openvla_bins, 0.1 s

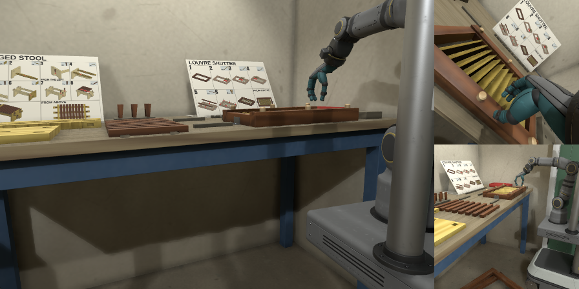R 328 -154 933, 2 99 17, -35 -15 92, 30, tips 13 18 105, 18 61 106, 3 61 105. Base. Camera 893, -2 -99 -17

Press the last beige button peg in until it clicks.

123 131 126 128 127 127 97 128 128 128 128 128 128 128 128 128 128 128 128
